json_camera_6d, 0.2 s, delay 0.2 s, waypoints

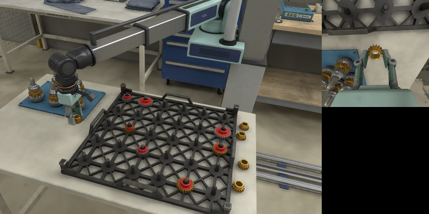R -331 40 1004, -2 79 62, -28 59 -76, 40. Base. Camera 736, 4 -80 -60
{"arm": {"position": [-0.331, 0.040, 1.004], "rotation": [0.959, 0.186, -0.214, -0.283, 0.587, -0.759], "gripper": 0.040}, "base": [0.000, 0.000, 0.000]}

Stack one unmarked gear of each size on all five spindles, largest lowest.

{"arm": {"position": [-0.331, 0.036, 1.001], "rotation": [0.959, 0.183, -0.215, -0.282, 0.581, -0.764], "gripper": 0.016}, "base": [0.000, 0.000, 0.000]}
